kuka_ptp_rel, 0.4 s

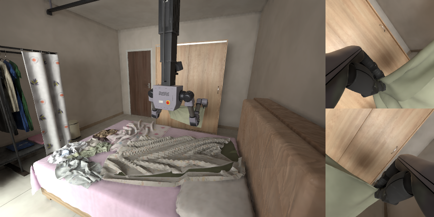R joints 17 7 123 15 -74 -4, 581 -259 918, 47 9 -88, 86 17 48, 0, tips 11 41 124, 21 50 125, 5 52 126, -11 47 122, -28 48 109. L joints 17 9 123 22 -74 -7, 580 245 918, 46 -14 -88, -84 26 -48, 0, tips 12 -39 125, 21 -51 126, 5 -54 128, -11 -47 122, -28 -48 109. Torso joints 322. Base. Camera -1304 -707 1380, 83 49 -25, 51 -86 1

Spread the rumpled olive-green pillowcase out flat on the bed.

R: PTP_REL {A1 -0.04, A2 0.18, A3 0.03, A4 0.11, A5 0.01, A6 0.08}
L: PTP_REL {A1 -0.03, A2 -0.17, A3 0.03, A4 -0.11, A5 -0.04, A6 -0.06}
L: GRIP(0.6)
SET_base({forward 66.1, left -22.6, turn_left 0.42})
